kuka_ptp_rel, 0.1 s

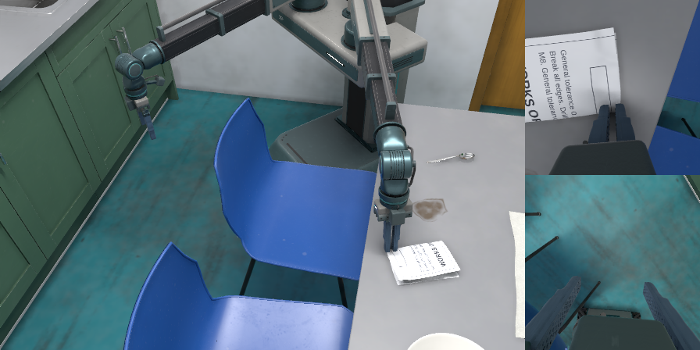R joints -15 179 209 0 -90 15, 813 31 740, 0 0 -100, 0 -100 0, 80. L joints 58 156 168 -2 -77 10, 459 831 746, 8 20 -98, 92 -38 0, 7. Torso joints 490. Camera 1038 1354 1756, -30 -64 -71, -87 49 -7

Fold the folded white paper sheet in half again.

L: PTP_REL {A1 0.38, A2 -4.4, A3 -4.4, A4 -0.18, A5 2.03, A6 -0.10}
L: GRIP(8.6)
